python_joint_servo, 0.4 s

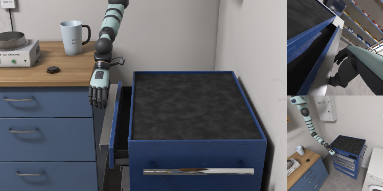R joints 10 -8 82 -4 -37 -1, 394 -42 917, 0 1 -100, 99 -10 0, 49, tips 15 15 124, 23 79 125, 5 81 125, -14 82 122, -35 82 109. Torso joints 582. Base. Camera 1953 145 1710, -90 -1 -44, -1 100 -1
arm.servo_j([0.179, -0.142, 1.433, -0.064, -0.650, -0.021])
arm.gripper.move(0.049)
arm.move_thumb(0.015, 0.015, 0.124)
arm.move_index(0.023, 0.079, 0.125)
arm.move_middle(0.005, 0.081, 0.125)
arm.move_ring(-0.014, 0.082, 0.122)
arm.move_little(-0.035, 0.082, 0.109)
torso.move(0.582)
base.move(0.000, 0.000, 0.000)

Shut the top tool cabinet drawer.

arm.servo_j([-0.009, -0.141, 1.431, 0.069, -0.651, 0.037])
arm.gripper.move(0.047)
arm.move_thumb(0.015, 0.017, 0.124)
arm.move_index(0.023, 0.078, 0.125)
arm.move_little(-0.036, 0.082, 0.109)
